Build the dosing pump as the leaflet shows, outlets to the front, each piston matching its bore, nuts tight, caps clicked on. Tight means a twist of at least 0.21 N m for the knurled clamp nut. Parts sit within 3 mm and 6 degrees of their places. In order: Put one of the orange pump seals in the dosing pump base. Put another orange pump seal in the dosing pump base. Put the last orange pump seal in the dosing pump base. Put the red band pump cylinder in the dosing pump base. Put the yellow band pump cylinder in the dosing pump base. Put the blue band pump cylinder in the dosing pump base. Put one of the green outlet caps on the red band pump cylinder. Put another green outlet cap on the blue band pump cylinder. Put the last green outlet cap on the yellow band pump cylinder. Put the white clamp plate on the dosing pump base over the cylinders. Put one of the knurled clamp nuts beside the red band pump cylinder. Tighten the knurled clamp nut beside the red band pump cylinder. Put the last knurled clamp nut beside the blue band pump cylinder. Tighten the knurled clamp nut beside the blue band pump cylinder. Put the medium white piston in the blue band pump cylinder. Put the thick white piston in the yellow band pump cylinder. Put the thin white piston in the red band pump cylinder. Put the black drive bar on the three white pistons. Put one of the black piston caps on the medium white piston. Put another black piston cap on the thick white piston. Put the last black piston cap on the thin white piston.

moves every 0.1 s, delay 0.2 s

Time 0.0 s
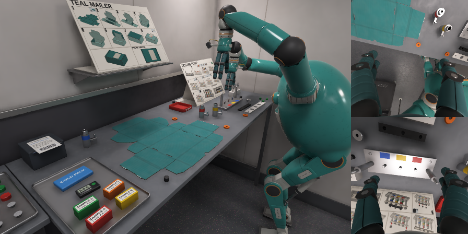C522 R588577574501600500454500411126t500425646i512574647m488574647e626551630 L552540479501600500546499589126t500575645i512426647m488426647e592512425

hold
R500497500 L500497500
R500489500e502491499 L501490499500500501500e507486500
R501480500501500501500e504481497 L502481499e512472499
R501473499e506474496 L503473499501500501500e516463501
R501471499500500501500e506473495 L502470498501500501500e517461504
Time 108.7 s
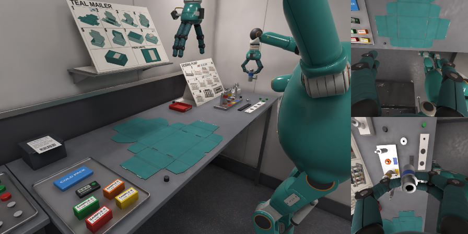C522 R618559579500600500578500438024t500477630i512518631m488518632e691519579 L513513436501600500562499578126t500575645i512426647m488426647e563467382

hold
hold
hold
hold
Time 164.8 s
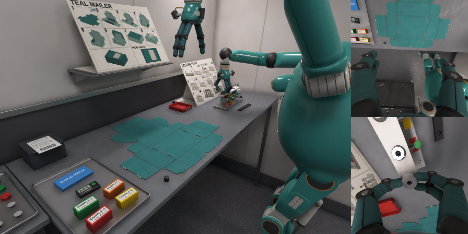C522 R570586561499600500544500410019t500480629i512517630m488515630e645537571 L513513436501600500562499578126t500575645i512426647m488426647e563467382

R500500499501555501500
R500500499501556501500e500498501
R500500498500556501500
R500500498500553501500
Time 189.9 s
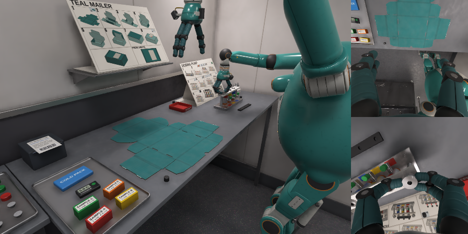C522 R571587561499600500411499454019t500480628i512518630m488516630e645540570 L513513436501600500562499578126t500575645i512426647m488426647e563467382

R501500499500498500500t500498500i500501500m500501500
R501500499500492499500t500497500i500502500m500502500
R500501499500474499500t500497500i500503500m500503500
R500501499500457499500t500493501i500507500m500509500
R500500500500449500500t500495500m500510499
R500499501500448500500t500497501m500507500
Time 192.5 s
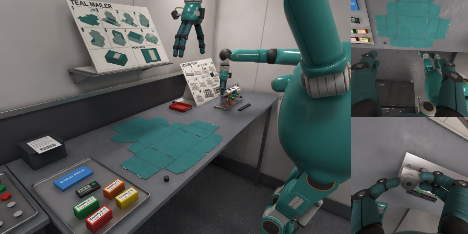C522 R571587561499600501514499599037t500472630i512526630m488526630e646531572 L513513436501600500562499578126t500575645i512426647m488426647e563467382

R500500500500448500500
R500500500500450499500t500506500i500496500m500496500
R500500500500466499500i500495500m500495500
R500500500500483500500
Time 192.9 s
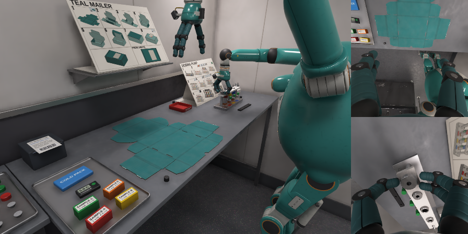C522 R571587561499600500441499580037t500472630i512526630m488526630e646531572 L513513436501600500562499578126t500575645i512426647m488426647e563467382

R500500500500494500500t500503499i500495500m500495500
Rt500497499i500495500m500495500
hold
Rt500497500i500495500m500495500
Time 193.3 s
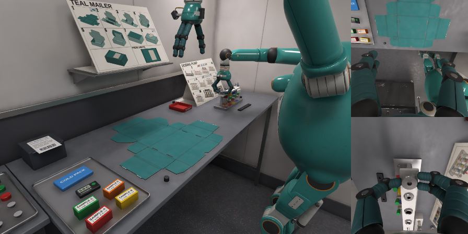C522 R571587561499600500417499556027t500478630i512521630m488521630e646530572 L513513436501600500562499578126t500575645i512426647m488426647e563467382

Ri500501500m500495500
Ri500501500m500498500
Rt500509497i500495497m500496497
Rt500515494i500489495m500491495
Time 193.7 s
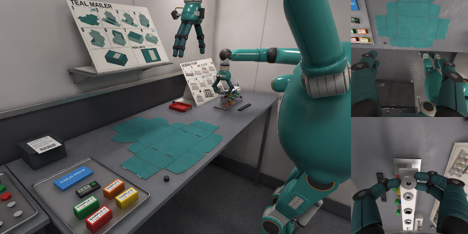C522 R571587561499600500417499556026t500474629i512518631m488516631e646530572 L513513436501600500562499578126t500575645i512426647m488426647e563467382

R500500500500504500500t500518491i500485493m500487493
R500499500500512500500t500514493i500488495m500488494
R500499500500530501500t500511495i500490496m500490496
R500499500500546501500
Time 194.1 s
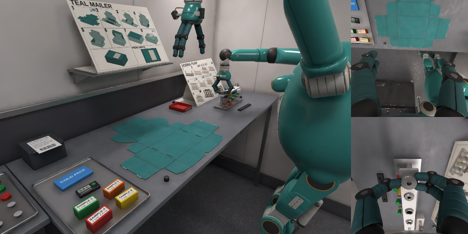C522 R571587561499600500420499560020t500479628i512516629m488515630e646530572 L513513436501600500562499578126t500575645i512426647m488426647e563467382

R500500500500553501500
R500500500500555501500t500512494i500489495m500489495
R499500500500555501500t500514492i500488494m500488494
R499500500500555501500t500516491i500486493m500487493
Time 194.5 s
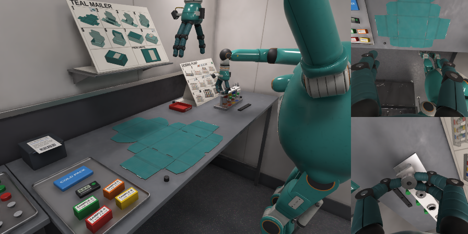C522 R571587561499600500475500597020t500479629i512516630m488515630e646531572 L513513436501600500562499578126t500575645i512426647m488426647e563467382

R499500500500555501500t500517491m500486493e499506499
R499500501500555501500
R499500501500555500500
R499500501501555500500
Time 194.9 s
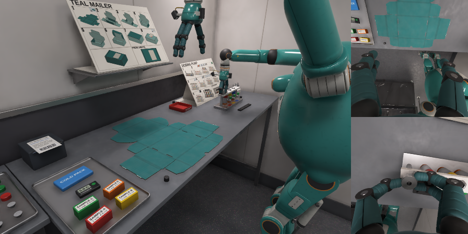C522 R571587561499600500554501584019t500479629i512516630m488515630e646532572 L513513436501600500562499578126t500575645i512426647m488426647e563467382

R499500501501555501500
R499500502500555501500
R499500502500555501500
R500500502500555501500
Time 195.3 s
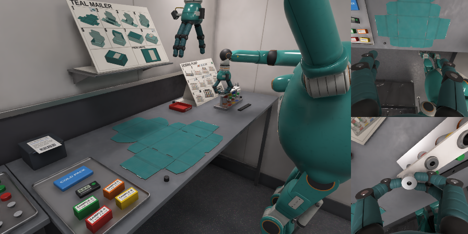C522 R571587561499600500598501518019t500479629i512516630m488515630e646534571 L513513436501600500562499578126t500575645i512426647m488426647e563467382

R500500502500555501500
R500500502500555500500
R500500502500555500500
R501500502500555501500
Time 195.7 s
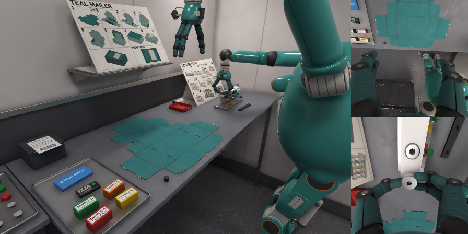C522 R571587560499600500581501441019t500479629i512516630m488515630e646535571 L513513436501600500562499578126t500575645i512426647m488426647e563467382

R501500502500555501500
R501500502500555501500
R501500501500555500500
R501500501500556500500
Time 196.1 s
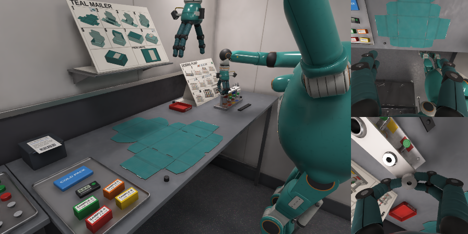C522 R570587561499600500522500402019t500479629i512516630m488515630e645536571 L513513436501600500562499578126t500575645i512426647m488426647e563467382

R501500501500556500500
R501500501501553501500
R500500502501539501500
R500500502500523500500
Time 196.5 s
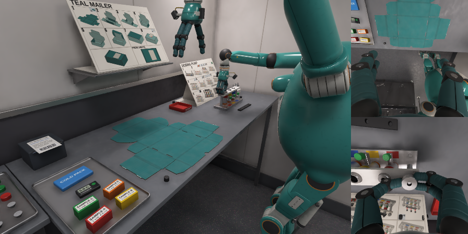C522 R571587561499600500436499423019t500480629i512515630m488516631e645538571 L513513436501600500562499578126t500575645i512426647m488426647e563467382

R499500502500511500500t500516490i500489494m500483491
hold
Ri500492495
hold
